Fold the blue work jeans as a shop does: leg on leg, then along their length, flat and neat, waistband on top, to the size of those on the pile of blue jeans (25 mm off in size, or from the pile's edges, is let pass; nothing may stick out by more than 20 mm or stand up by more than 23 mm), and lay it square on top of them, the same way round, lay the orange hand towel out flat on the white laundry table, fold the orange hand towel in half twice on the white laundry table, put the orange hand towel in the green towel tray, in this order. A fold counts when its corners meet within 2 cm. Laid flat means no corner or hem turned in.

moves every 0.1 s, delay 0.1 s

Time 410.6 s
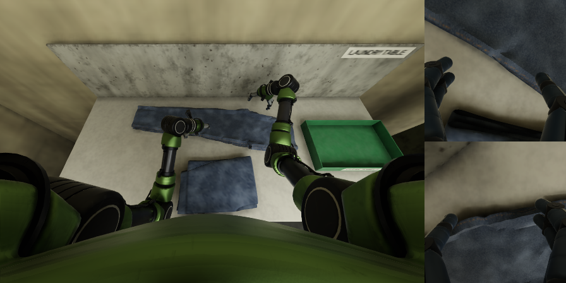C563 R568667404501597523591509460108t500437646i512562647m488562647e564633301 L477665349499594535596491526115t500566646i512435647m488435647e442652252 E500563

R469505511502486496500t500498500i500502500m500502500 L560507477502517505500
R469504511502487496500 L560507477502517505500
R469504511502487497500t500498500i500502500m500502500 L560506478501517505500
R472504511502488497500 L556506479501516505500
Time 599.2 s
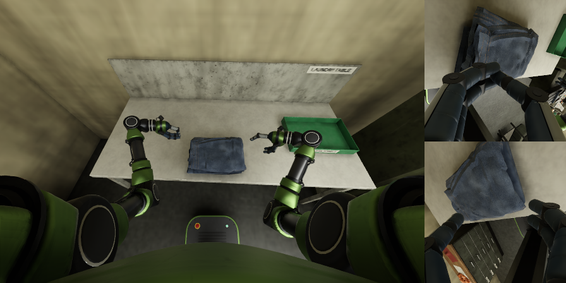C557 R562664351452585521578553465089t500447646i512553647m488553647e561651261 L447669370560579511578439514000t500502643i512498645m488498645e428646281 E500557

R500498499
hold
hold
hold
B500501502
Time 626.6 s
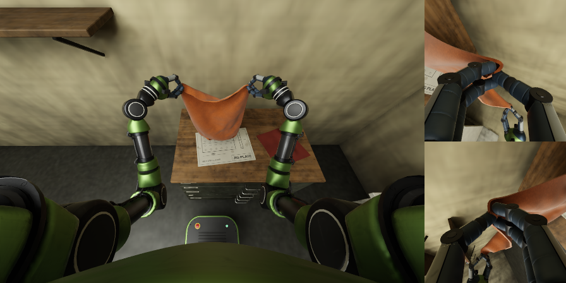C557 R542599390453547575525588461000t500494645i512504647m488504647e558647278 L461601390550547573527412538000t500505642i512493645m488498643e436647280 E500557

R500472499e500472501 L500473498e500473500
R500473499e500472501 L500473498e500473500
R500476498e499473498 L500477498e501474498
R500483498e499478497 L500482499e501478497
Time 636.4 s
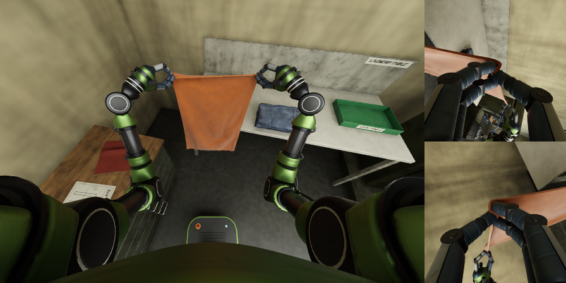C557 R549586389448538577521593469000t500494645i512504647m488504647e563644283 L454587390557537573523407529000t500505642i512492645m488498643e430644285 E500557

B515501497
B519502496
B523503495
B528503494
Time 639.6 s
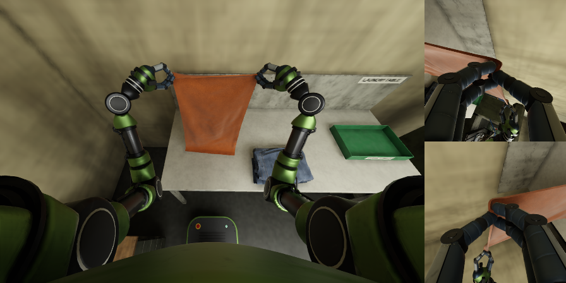C557 R549586389448538577521593469000t500494645i512504647m488504647e563644282 L454588389557537573523407529000t500505642i512492645m488498643e431644284 E500557

B520502496
B516502497
B511501498
B506500498
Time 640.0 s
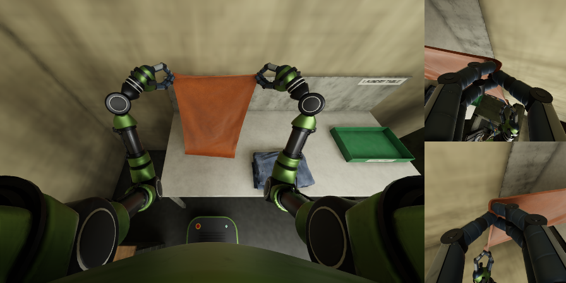C557 R549586389448538577521593469000t500494645i512504647m488504647e563644282 L454588389557537573523407529000t500505642i512492645m488498643e431644284 E500557

hold
hold
hold
hold
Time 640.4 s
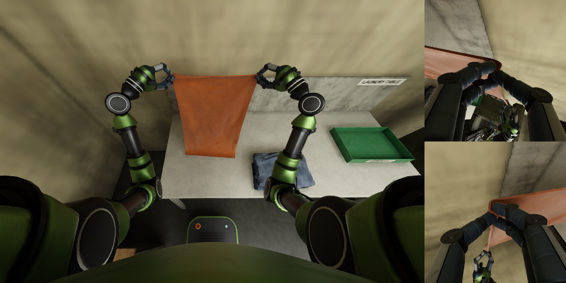C557 R549586389448538577521593469000t500494645i512504647m488504647e563644283 L454587389557537573523407529000t500505642i512492645m488498643e431644284 E500557

hold
hold
hold
hold
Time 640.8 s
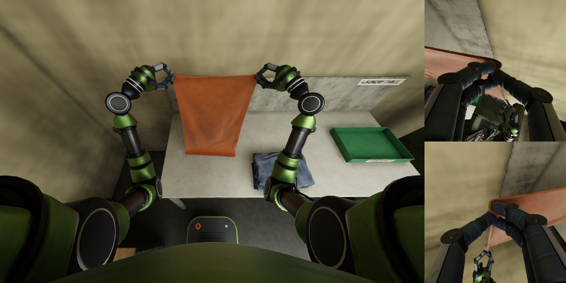C557 R549586389448538577521593469000t500494645i512504647m488504647e563644283 L454588390557537573523407529000t500505642i512492645m488498643e431644285 E500557

hold
hold
R500499498 L500499498
hold
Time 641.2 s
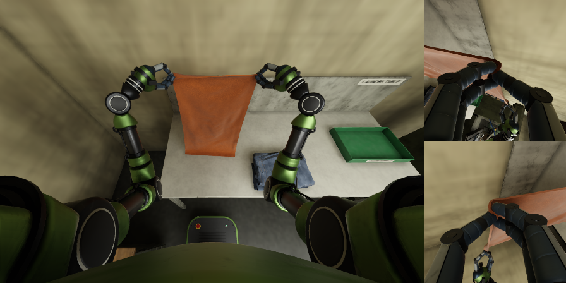C557 R549586389448538577521593469000t500494645i512504647m488504647e563644283 L454587389557537573523407529000t500505642i512492645m488498643e431644285 E500557

hold
hold
hold
hold
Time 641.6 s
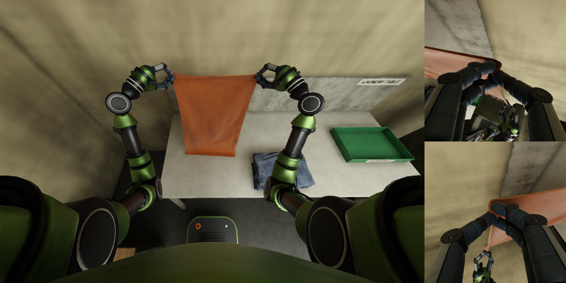C557 R549586389448538577521593469000t500494645i512504647m488504647e563644283 L454588389557537573523407529000t500505642i512492645m488498643e431644285 E500557

hold
hold
hold
hold
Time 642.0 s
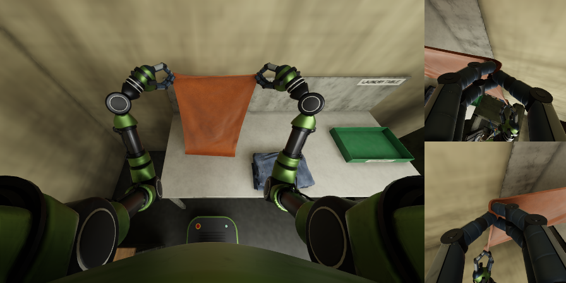C557 R549586389448538577521593469000t500494645i512504647m488504647e563644283 L454588389557537573523407529000t500505642i512492645m488498643e431644285 E500557

hold
hold
hold
hold
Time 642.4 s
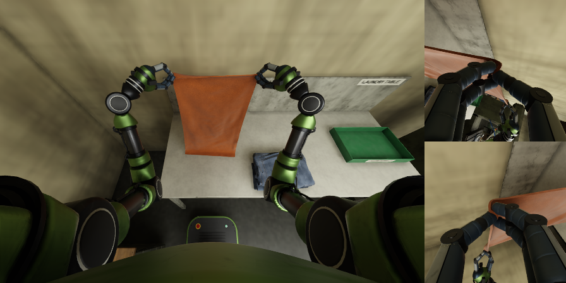C557 R549586389448538577521593469000t500494645i512504647m488504647e563644283 L454588389557537573523407529000t500505642i512492645m488498643e431644285 E500557

hold
hold
hold
hold
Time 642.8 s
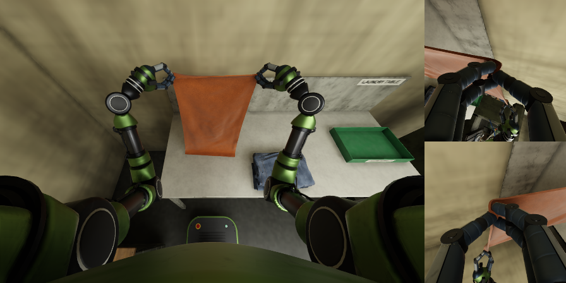C557 R549586389448538577521593469000t500494645i512504647m488504647e563644283 L454588389557537573523407529000t500505642i512492645m488498643e431644285 E500557

hold
hold
hold
hold
hold
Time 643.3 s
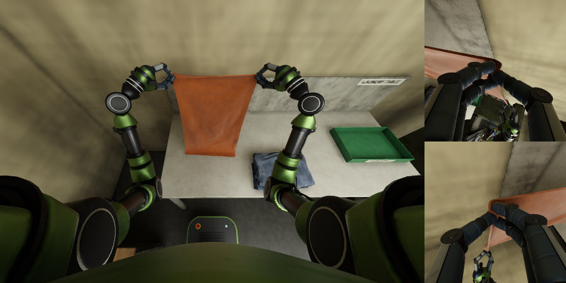C557 R549586389448538577521593469000t500494645i512504647m488504647e563644283 L454588389557537573523407529000t500505642i512492645m488498643e431644285 E500557

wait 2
R499496502 L499496503
R498493507 L498493507
R497488513501501500500 L497488514501500500500
R496484519501501501500 L495484519501501499500
R494479525502502501500 L494478526
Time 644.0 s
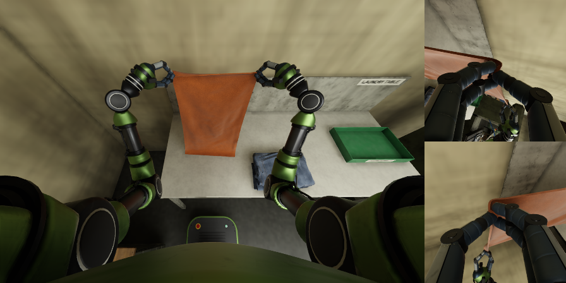C557 R548584392448538577521593469000t500494645i512504647m488504647e563643286 L454586392557537573523407529000t500505642i512492645m488498643e430643288 E500557

R492475530 L492474531502501499500
R491472534502502501500 L491473535
R493472536502502501500 L491474537502501499500
R494475538502502501500 L493476539
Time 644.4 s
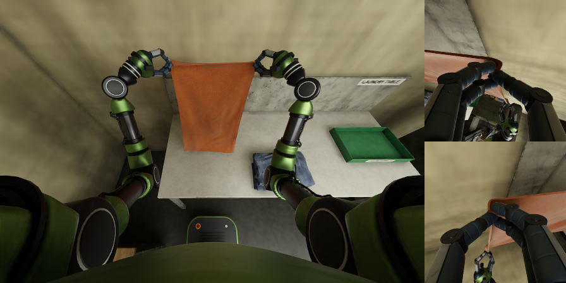C557 R546577401449536578520593470000t500494645i512504647m488504647e563637294 L452579401558535573522406527000t500505642i512492645m488498643e428636297 E500557

R496479540502502501500 L495478541502500499500
R498483542502502501500 L497481541502500499500
R499485543502502501500 L498485542
R499487543 L499487542501500499500
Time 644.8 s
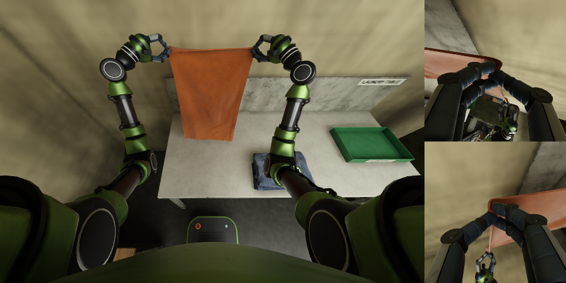C557 R545570414450534580518594471000t500494645i512504647m488504647e563630305 L450572415559534573521406526000t500505642i512492645m488498643e426627308 E500557

R500488544501502500500 L499488543501500499500
R500489543501502501500 L499489543
R500489541502502501500 L499490542502500499500
R500491537502502501500 L500491538
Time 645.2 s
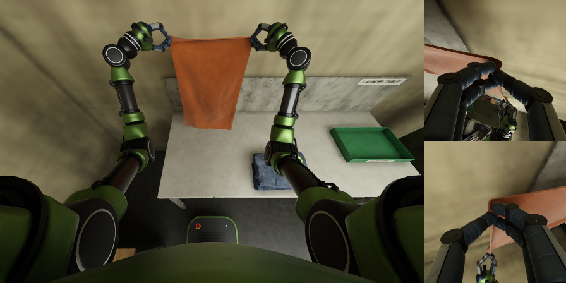C557 R544567429451533581517594472000t500494645i512504647m488504647e563621313 L450568430560532573521405525000t500505642i512492645m488498643e425617317 E500557

R500493531 L500491532
R501494524501502500500 L501492525501500500500
R501494517 L501493518
R501495510
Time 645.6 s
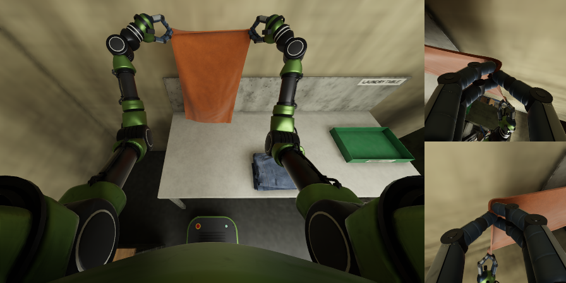C557 R544564441452532582516595473000t500494645i512504647m488504647e563613319 L450566442561531573520405524000t500505642i512492645m488498643e425608323 E500557

L501497503
hold
L500498498
hold
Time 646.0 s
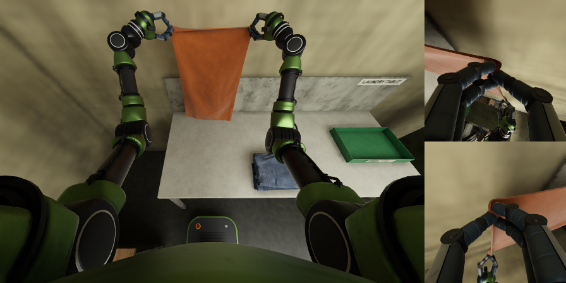C557 R545564444453531582516595473000t500494645i512504647m488504647e563610321 L450565445561531573520405523000t500505642i512492645m488498643e425605325 E500557

hold
hold
hold
R501498497 L500498497
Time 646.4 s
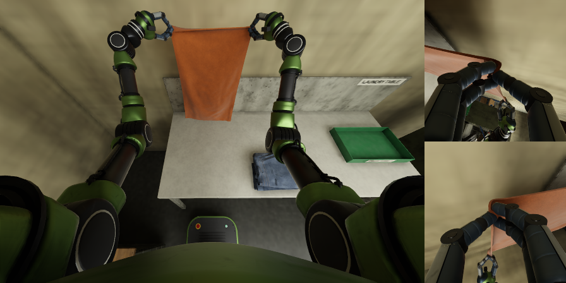C557 R545564444453531582516595473000t500494645i512504647m488504647e562610321 L450565445561531573520405523000t500505642i512492645m488498643e425605325 E500557

hold
hold
hold
hold
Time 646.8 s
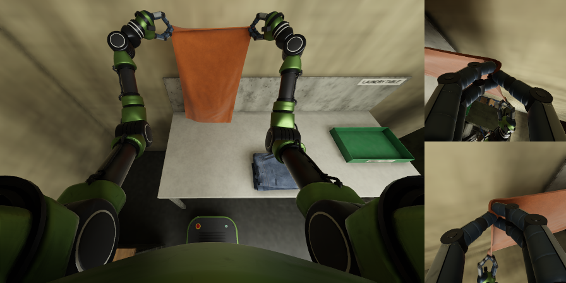C557 R545563444453531582516595473000t500494645i512504647m488504647e563610321 L450565445561531573520405523000t500505642i512492645m488498643e425605325 E500557

hold
B504501500
B512503500
B522505501
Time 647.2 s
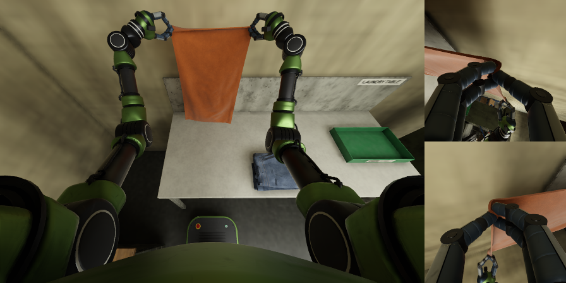C557 R545563444453531582516595473000t500494645i512504647m488504647e562610321 L450565445561531573520405523000t500505642i512492645m488498643e425605325 E500557

B530506501
B537508501
B541509501
B542509501
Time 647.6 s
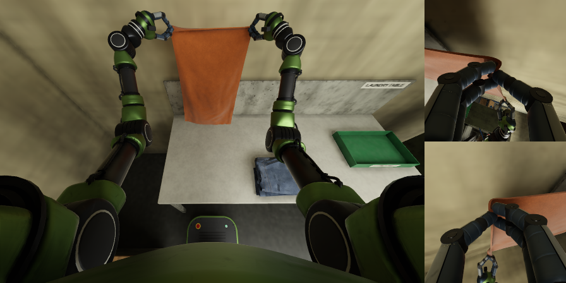C557 R545563445453531582516595473000t500494645i512504647m488504647e562610323 L450565446561531573520405523000t500505642i512492645m488498643e425604327 E500557

B539508501
R501496492 B534507501
B527506501
B518504500
